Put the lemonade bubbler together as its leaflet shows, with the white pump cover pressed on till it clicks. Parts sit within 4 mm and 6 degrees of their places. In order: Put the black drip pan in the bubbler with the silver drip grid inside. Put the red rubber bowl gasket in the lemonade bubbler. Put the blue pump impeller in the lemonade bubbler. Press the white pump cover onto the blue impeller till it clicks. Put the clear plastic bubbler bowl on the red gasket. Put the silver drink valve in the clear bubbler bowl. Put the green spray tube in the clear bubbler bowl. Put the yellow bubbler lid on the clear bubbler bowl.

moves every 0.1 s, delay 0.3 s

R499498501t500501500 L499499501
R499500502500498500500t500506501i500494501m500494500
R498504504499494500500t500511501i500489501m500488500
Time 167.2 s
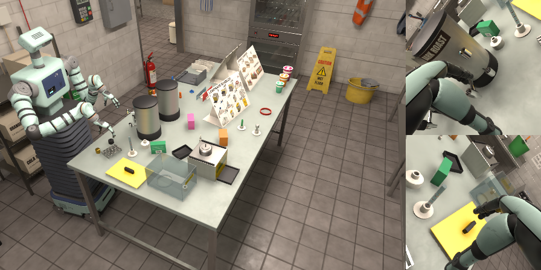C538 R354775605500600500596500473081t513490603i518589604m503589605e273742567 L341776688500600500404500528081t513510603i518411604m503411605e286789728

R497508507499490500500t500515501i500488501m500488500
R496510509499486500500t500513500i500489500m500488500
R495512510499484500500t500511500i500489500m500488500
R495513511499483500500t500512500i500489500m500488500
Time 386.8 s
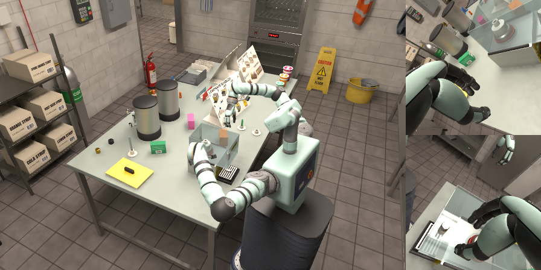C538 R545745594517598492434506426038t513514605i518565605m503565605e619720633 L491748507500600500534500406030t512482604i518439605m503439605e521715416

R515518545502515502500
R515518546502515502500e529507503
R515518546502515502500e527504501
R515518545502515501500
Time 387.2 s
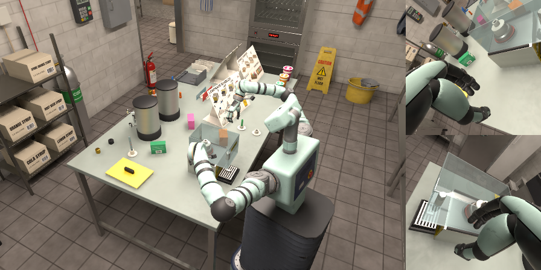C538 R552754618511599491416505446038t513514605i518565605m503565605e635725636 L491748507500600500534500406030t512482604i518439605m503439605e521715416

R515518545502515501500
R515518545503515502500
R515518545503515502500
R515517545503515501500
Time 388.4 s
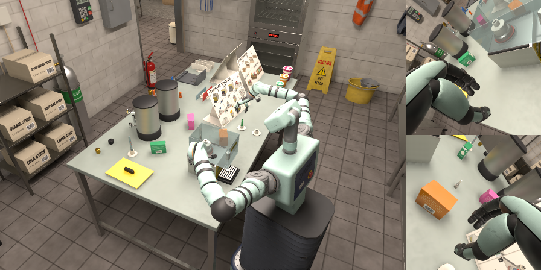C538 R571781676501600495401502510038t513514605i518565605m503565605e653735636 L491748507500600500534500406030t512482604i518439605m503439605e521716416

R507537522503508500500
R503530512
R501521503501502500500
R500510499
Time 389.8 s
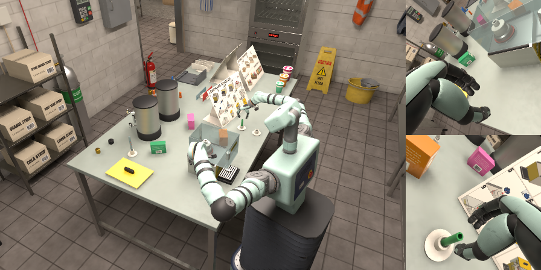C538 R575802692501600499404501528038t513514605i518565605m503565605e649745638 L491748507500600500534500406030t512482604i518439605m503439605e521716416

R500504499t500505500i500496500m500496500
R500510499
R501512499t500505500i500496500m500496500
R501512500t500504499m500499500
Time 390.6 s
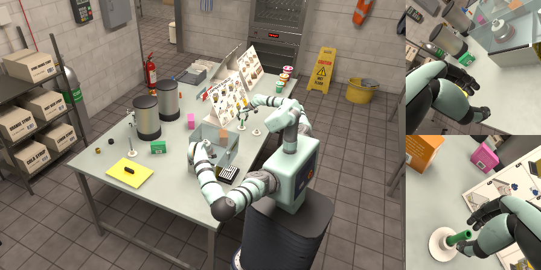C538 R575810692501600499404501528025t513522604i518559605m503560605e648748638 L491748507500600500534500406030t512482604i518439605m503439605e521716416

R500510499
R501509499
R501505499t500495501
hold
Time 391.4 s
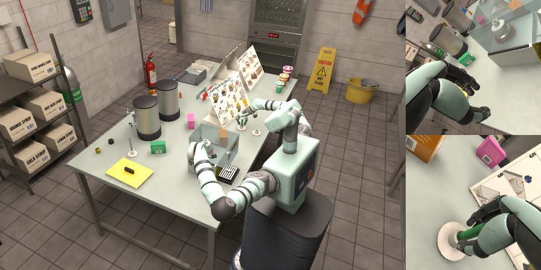C538 R575817692501600500404501528027t513520605i517559605m503559605e647753638 L491748507500600500534500406030t512482604i518439605m503439605e521716416

hold
Rt500506500i500496500m500495500
Rt500505500i500496500m500495500
Rt500505500i500496500m500495500
Rt500505500i500496500m500495500
Rt500505500i500496500m500494500
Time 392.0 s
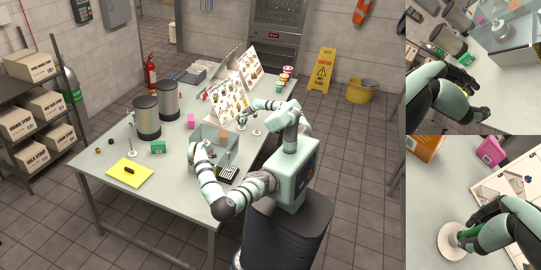C538 R575817692501600500404501528015t513526605i517554605m503553605e647753638 L491748507500600500534500406030t512482604i518439605m503439605e521716416

Rt500501500i500496501m500496500
Ri500497500m500500499
Rt500506498i500498499m500498499
Rt501512496i500497498m500497498
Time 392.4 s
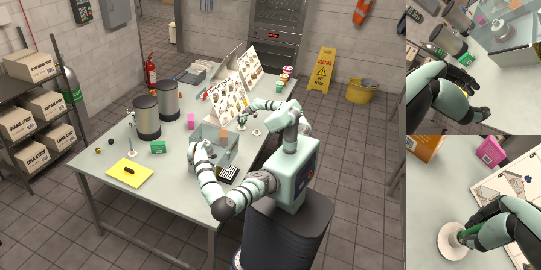C538 R575817692501600500404501528008t513529605i517551605m503549606e647753638 L491748507500600500534500406030t512482604i518439605m503439605e521716416

Rt501510497
Rt500507498i500498499
R501492499i500497499
R501480499
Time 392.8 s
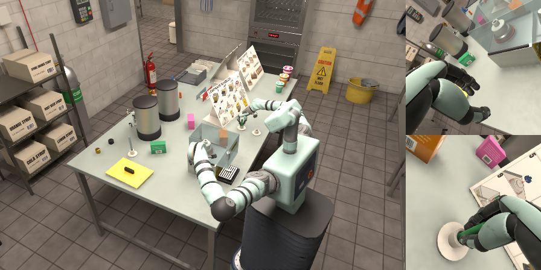C538 R575817692501600500404501528006t513531604i518550605m503549606e647753638 L491748507500600500534500406030t512482604i518439605m503439605e521716416

R500467499e503483501
R499457497e503478501
R497450494e505476499
R495448491t500507498i499496499e503476499
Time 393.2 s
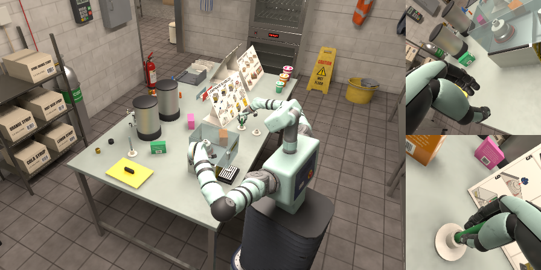C538 R575809692501600500404501528007t513530605i518550605m503549605e648748638 L491748507500600500534500406030t512482604i518439605m503439605e521716416

R492449486e501477499
R489452481t500508497i499495498
R485456476499499500500i500495498
R482460471
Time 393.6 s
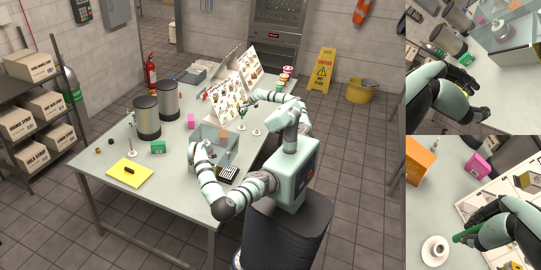C538 R573790689501600500404501528007t513530605i518550605m503549605e651737637 L491748507500600500534500406030t512482604i518439605m503439605e521716416

R479466466
R477471462500499501500
R475476460
R474480459499499500500
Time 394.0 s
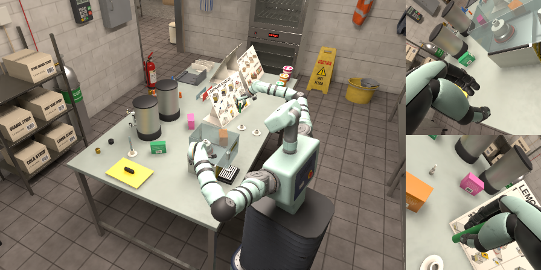C538 R565772678501600499404501528006t513531604i518550605m503549605e650730636 L491748507500600500534500406030t512482604i518439605m503439605e521716416

R474482459e484489499
R474482458500499500500
R474482457500498500500
R474482457
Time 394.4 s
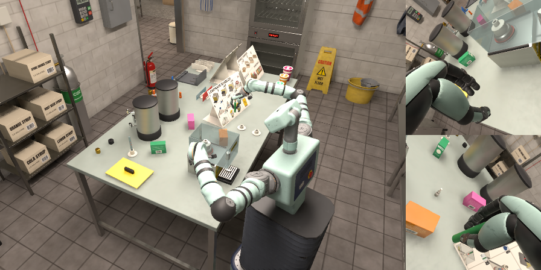C538 R553762660501600499404501527006t513531604i518550605m503549605e645725636 L491748507500600500534500406030t512482604i518439605m503439605e521716416

R475482458
R475482459499499501500
R474482458
R474482458
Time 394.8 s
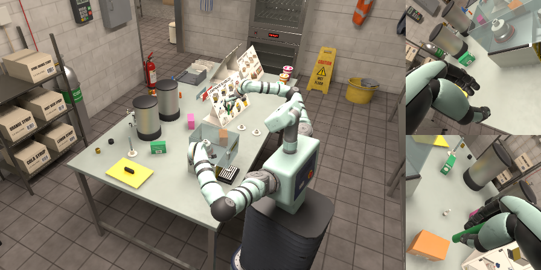C538 R541755642501600499403501525006t513531604i518550605m503549605e635720635 L491748507500600500534500406030t512482604i518439605m503439605e521715416

R475483459500499500500e468485488
R475483458e468483485
R475482458499499501500t499506499
R475482458499499501500t499505499i499497499
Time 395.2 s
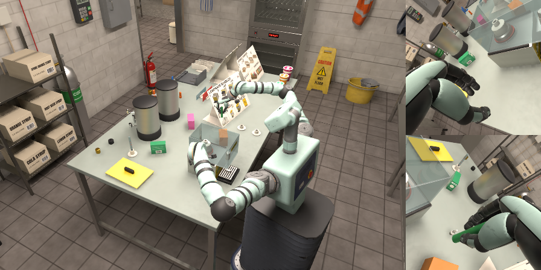C538 R529747623501600499403501524006t513531604i518550605m503549605e622714631 L491748507500600500534500406030t512482604i518439605m503439605e521716416

R475485459500499500500t499506499
R474487458
R476498460500499501500t500507498
R480515465t500508497i500496499
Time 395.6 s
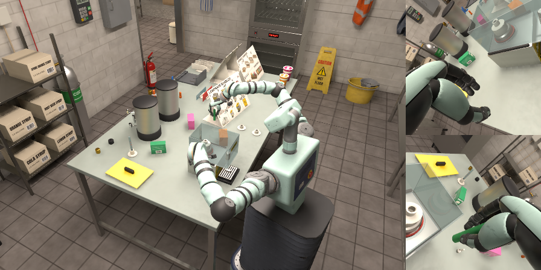C538 R516740605501600498403501523007t513530605i518549605m503549605e607708623 L491748507500600500534500406030t512482604i518439605m503439605e521716416

R487529477t500509497m501496498
R495539491t500508497
R501538499i500495498
R503528500
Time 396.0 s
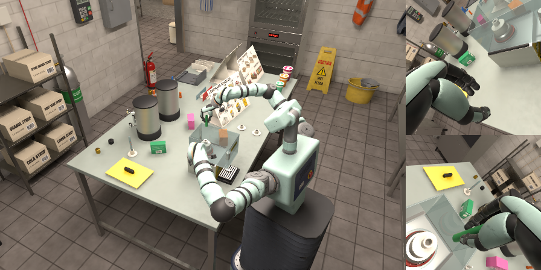C538 R505746587501600499402501521006t513531605i517550605m503549606e595709615 L491749507500600500534500406030t512482604i518439605m503439605e521716416

R502516500
hold
R502500499
Rt500506499i499498500m500497499
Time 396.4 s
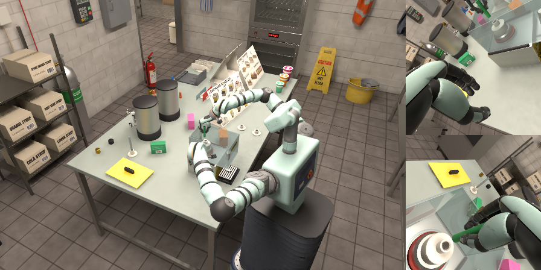C538 R505758587501600499402501521006t513530604i518549605m503549605e594715618 L491748507500600500534500406030t512482604i518439605m503439605e521716416

hold
hold
R502498501i500497499
R503498502
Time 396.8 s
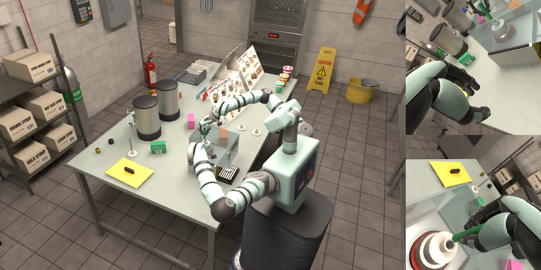C538 R505759587501600499402501521007t513530605i518550605m503549605e594715618 L491749507500600500534500406030t512482604i518439605m503439605e521716416

hold
Rt501507498i500496499
hold
hold
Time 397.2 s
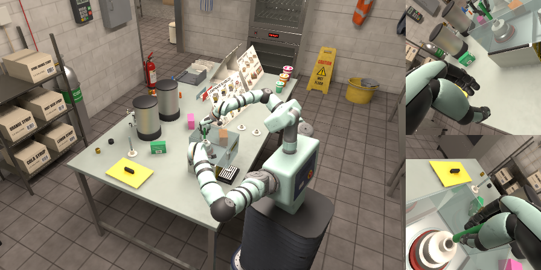C538 R505759587501600499402501521007t513530605i518550605m503549606e594715618 L491749507500600500534500406030t512482604i518439605m503439605e521716416

R502499500
R503501499501500500500
R504502498502500500500
R505502498502500500500
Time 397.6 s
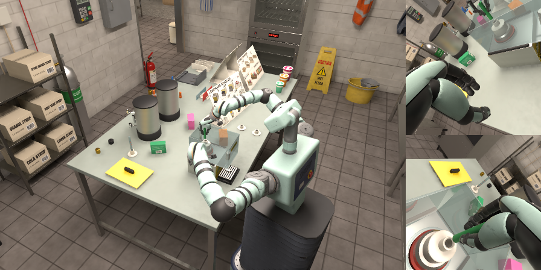C538 R505759587501600499402501521007t513530605i518550605m503549606e594715618 L491749507500600500534500406030t512482604i518439605m503439605e521716416

R504503498502500500500
R503503499502500500500
R503503499
R502504500
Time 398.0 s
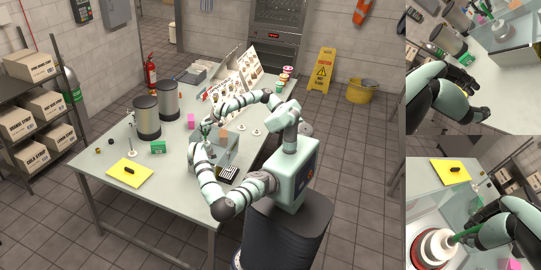C538 R506761586501600501402500521007t513530605i518550605m503549606e594715618 L491749507500600500534500406030t512482604i518439605m503439605e521716416

R502504500
R502504500
R502504500
R502503500
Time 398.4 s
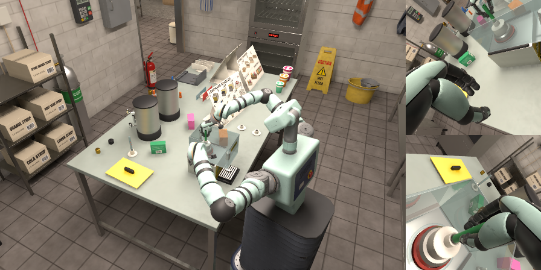C538 R506763586501600503402500521007t513530605i518550605m503549606e594716618 L491749507500600500534500406030t512482604i518439605m503439605e521716416

R501503500
R501504500
R502504500
R502503500
